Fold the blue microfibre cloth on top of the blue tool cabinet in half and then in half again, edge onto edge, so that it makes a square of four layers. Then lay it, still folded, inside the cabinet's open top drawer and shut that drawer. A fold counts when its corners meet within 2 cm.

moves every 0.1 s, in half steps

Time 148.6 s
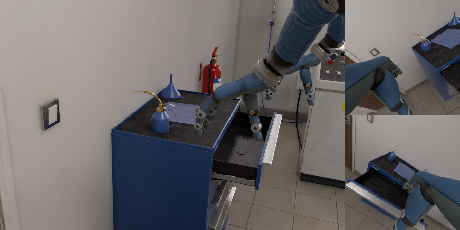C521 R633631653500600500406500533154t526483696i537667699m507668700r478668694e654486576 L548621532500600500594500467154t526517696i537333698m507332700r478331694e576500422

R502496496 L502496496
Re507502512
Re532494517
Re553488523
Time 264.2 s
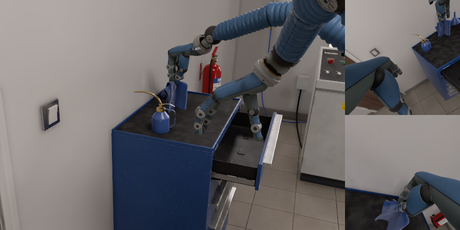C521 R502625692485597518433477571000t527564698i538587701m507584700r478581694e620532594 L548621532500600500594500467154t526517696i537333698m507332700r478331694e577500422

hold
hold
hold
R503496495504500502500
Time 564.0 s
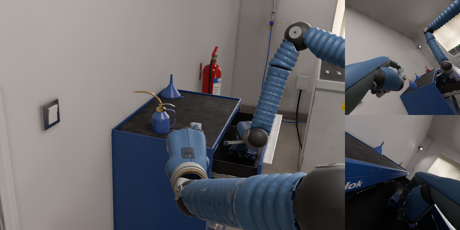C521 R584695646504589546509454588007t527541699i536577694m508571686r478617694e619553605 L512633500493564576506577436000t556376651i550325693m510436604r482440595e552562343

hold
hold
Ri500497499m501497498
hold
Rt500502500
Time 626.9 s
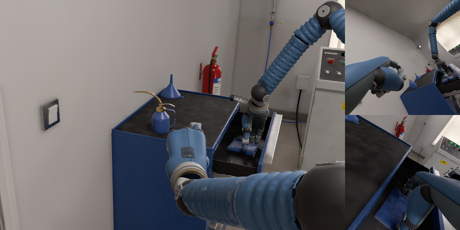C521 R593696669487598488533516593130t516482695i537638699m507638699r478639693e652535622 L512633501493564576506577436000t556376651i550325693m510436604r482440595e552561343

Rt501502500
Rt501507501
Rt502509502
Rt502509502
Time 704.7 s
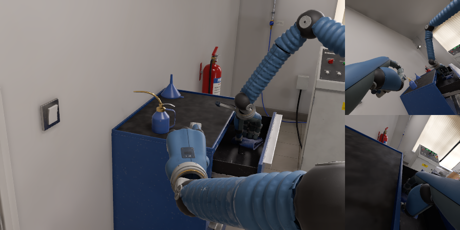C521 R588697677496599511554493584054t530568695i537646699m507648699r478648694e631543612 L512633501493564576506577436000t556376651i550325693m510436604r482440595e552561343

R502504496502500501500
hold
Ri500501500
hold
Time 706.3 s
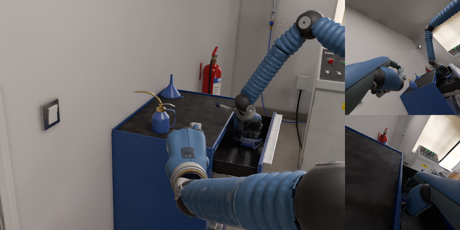C521 R588697676496599512554492584056t530570694i537647699m507656699r478656693e630543611 L512633501493564576506577436000t556376651i550325693m510436604r482440595e552561343

hold
Rr500501500
hold
Rr500501500
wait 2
R504490497r500501500
R504482497
R504474497
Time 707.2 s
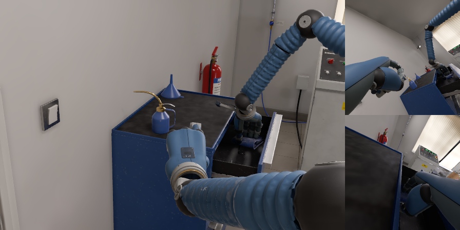C521 R588696676496599512554492584058t530568695i536647699m507657699r478657693e631542611 L512633501493564576506577436000t556376651i550325693m510436604r482440595e552561343

R503472499r500501500
R501470498
R501468498
R502468496r500501500
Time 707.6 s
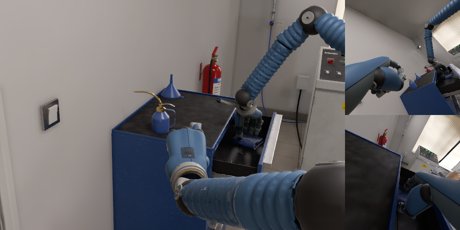C521 R588692676495599512554492584059t530568695i536647699m507658699r478658693e633539611 L512633501493564576506577436000t556376651i550325693m510436604r482440595e552561343

R504474497
Re490504493
hold
hold
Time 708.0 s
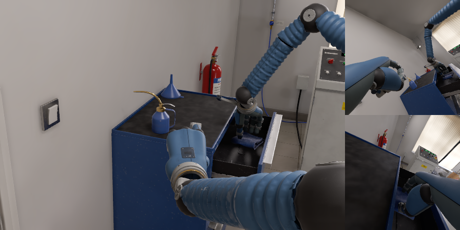C521 R589690676495599512554492584059t530568695i536647699m507658699r478658693e633537611 L512633501493564576506577436000t556376651i550325693m510436604r482440595e552561343

hold
R502492496
R501488498
R499488497
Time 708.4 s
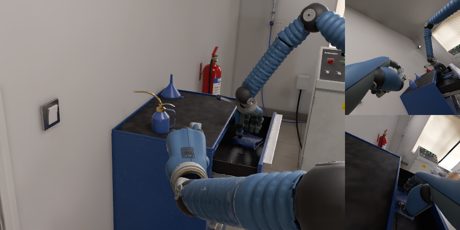C521 R588689676496599512554492584059t530568695i536647699m507658699r478658693e633536610 L512633501493564576506577436000t556376651i550325693m510436604r482440595e552561343

R501490498
hold
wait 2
Rt500495500
hold
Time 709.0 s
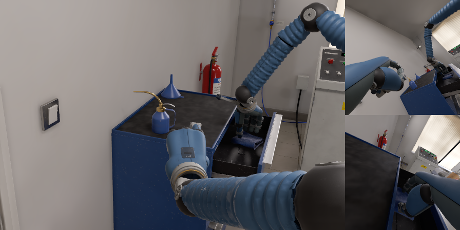C521 R588688676496599512554492584062t530565695i536647699m507658699r478658693e633536610 L512633501493564576506577436000t556376651i550325693m510436604r482440595e552561343

Rt500495500
Rt500495500
Rt500495500
Rt499494500
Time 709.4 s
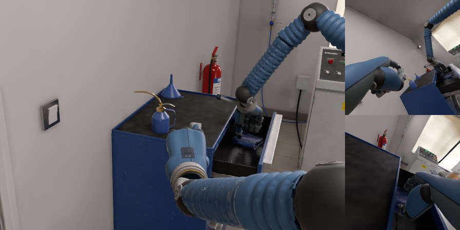C521 R588688676496599512554492584068t529559695i536647699m507658699r478658693e633536610 L512633501493564576506577436000t556376651i550325693m510436604r482440595e552561343

Rt499494501
Rt499493501
Rt499493501
Rt499493501
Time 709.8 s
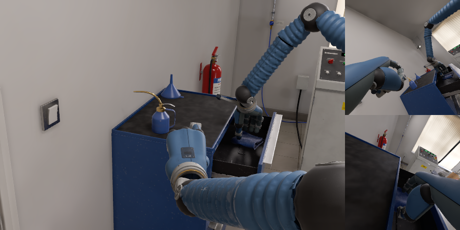C521 R588688676496599512554492584076t528550696i536647699m507658699r478658693e633536610 L512633501493564576506577436000t556376651i550325693m510436604r482440595e552561343

Rt499493500
Rt499494500
Rt499494500
Rt499493500m500494500r500494501
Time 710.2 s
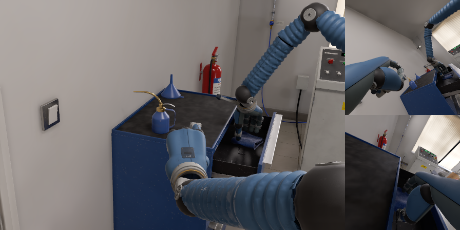C521 R588688676496599512554492584084t527543697i536647699m507658699r478658693e633536610 L512633501493564576506577436000t556376651i550325693m510436604r482440595e552561343

hold
Rm500494500r500494501
Rm500495500r500497500
Rr500498500
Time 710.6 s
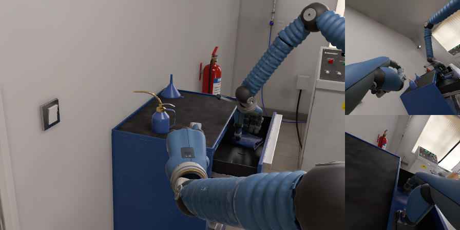C521 R588688676496599512554492584084t526538697i536647699m507649699r478651694e633536610 L512633501493564576506577436000t556376651i550325693m510436604r482440595e552561343

Rr500498500
hold
hold
Rr500499499
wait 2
R506496496495500502500
R511498494489500506500
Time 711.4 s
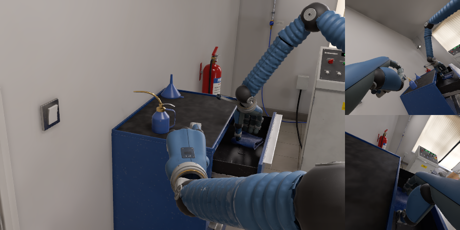C521 R589689676495599511554494584084t526538697i536647699m507648699r478649693e634536611 L512633501493564576506577436000t556376651i550325693m510436604r482440595e552561343

R518502495484500510500
R518504495483500512500
R513508495488500507500
R507512494
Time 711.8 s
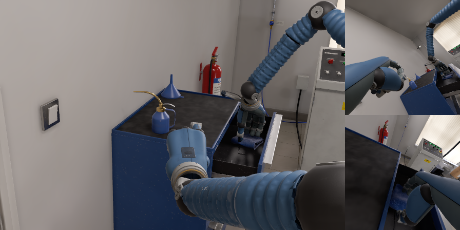C521 R591690675490599501554504584084t526538697i536647699m507648699r478649693e642535616 L512632501493564576506577436000t556376651i550325693m510436604r482440595e552561343

R500516496
R500516496500500500500
R500514496500498500500
R502510492500496500500
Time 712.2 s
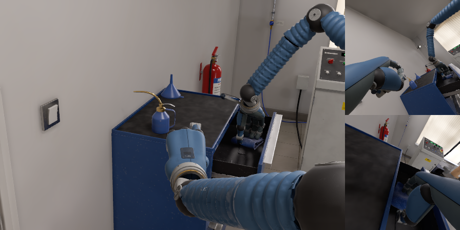C521 R591694675490599501553505584084t526538697i536647699m507648699r478649693e641537617 L511633501493564576506577436000t556376651i550325693m510436604r482440595e552561343

R500504487500492500500
R498500481502488501500
R497496479502488501500
R497496479500488500500
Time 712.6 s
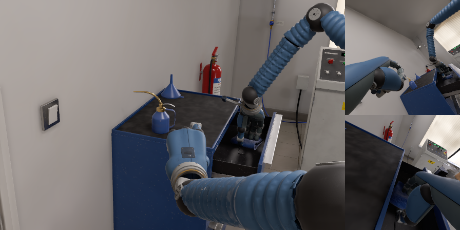C521 R590695672490599501548504588084t526538697i536647699m507648699r478649693e641537616 L512633501493564576506577436000t556376651i550325693m510436604r482440595e552561343

R496496480500488500500
R497498479500488500500
R499498479499488502500
R499496479499488502500
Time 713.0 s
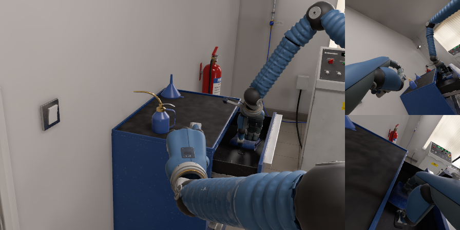C521 R589695669490599500541504591084t526538697i536647699m507648699r478649693e640535615 L512633501493564576506577436000t556376651i550325693m510436604r482440595e552561343

R499496479500488500500
R496496480500488500500
R498496486
hold
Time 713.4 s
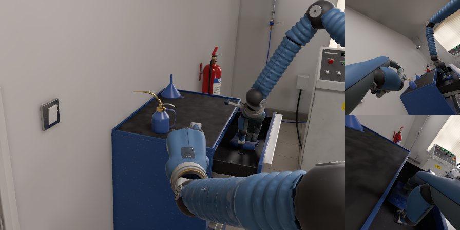C521 R588695666490599500535504594084t526538697i536647699m507648699r478649693e640534614 L512633501493564576506577436000t556376651i550325693m510436604r482440595e552561343

hold
hold
R502486496
R502478496
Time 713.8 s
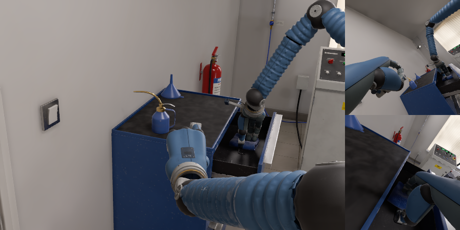C521 R588694666490599499535504594084t526538697i536647699m507648699r478649693e640534614 L512633501493564576506577436000t556376651i550325693m510436604r482440595e552561343

R502470496
R504468497
R503468499
R501472498
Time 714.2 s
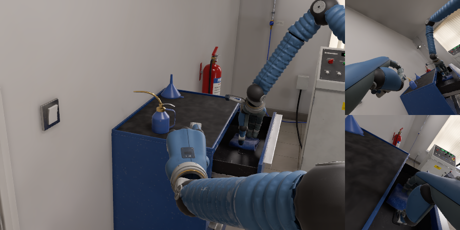C521 R588689666490599499535504594084t526538697i536647699m507648699r478649693e643530614 L512633501493564576506577436000t556376651i550325693m510436604r482440595e552561343

R501482498
hold
hold
hold
Ri500498501m500506500
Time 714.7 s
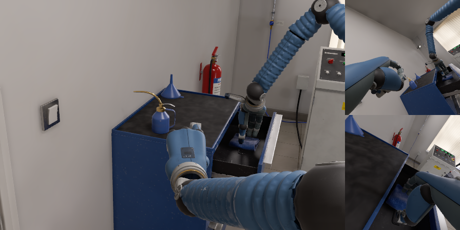C521 R588688666490599499535504594084t526538697i536647699m507648699r478649693e643529614 L512633501493564576506577436000t556376651i550325693m510436604r482440595e552561343

R504494497i502506499m501506500
Rm501506500
Ri502506499m501506499
Ri501506499m500506500
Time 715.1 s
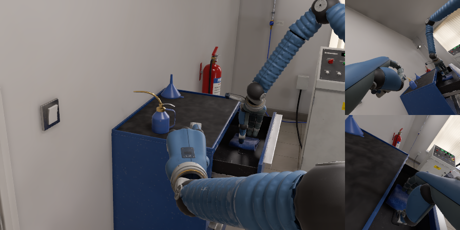C521 R588688666490599499535504594090t526538697i538653699m508656699r478649693e644529614 L512633501493564576506577436000t556376651i550325693m510436604r482440595e552561343

Ri501506499m500506500
Ri501506499m500506500
Ri500506499m500506500
Ri500506498m500506499
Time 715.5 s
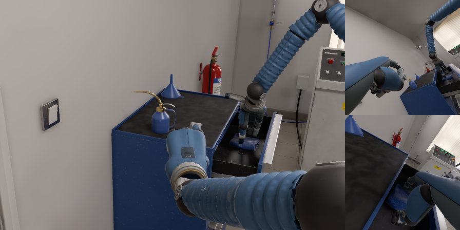C521 R588688666490599499535504594098t526538697i539661697m508664699r478649693e644529614 L512633501493564576506577436000t556376651i550325693m510436604r482440595e552561343

Ri500506498m500506499
Ri501506498m500506499
Ri501506498m500506499
Ri500506498m500506499
